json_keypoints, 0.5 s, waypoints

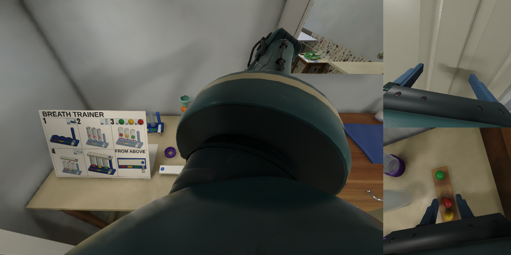R 204 -571 35, 14 -35 -93, -93 -37 0, 43. L 318 465 610, 96 27 -7, 27 -96 0, 110. Base. Head -65 46. Camera 64 -73 634, 30 -63 -72, -90 -43 0
{"right": {"points": [187.5, -529.2, 145.9, 233.1, -559.7, 34.8, 175.0, -582.6, 34.7]}, "left": {"points": [202.9, 432.3, 618.1, 335.8, 402.7, 609.7, 300.2, 527.7, 609.8]}, "base": [0.0, 0.0, 0.000], "head": [-1.127, 0.800]}

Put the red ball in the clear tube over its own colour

{"right": {"points": [188.1, -529.8, 135.3, 215.3, -567.4, 24.1, 194.5, -575.9, 24.1]}, "left": {"points": [202.9, 432.7, 618.0, 335.9, 403.0, 609.6, 300.2, 528.0, 609.7]}, "base": [-0.1, 0.0, 0.000]}
